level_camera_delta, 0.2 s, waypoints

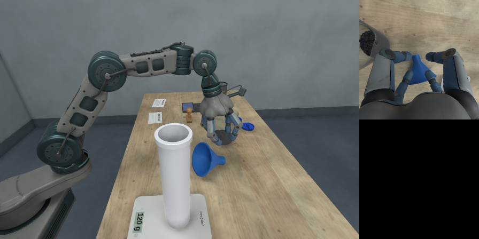R 144 385 546, 27 96 -10, -59 8 -80, 54, tips 0 -37 157, 35 0 156, 0 36 157, -36 0 156. Camera 1421, -1 50 87, 100 3 0

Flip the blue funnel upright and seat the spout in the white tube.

R470480490492510485496t500502501i499500501m500499501r501500501
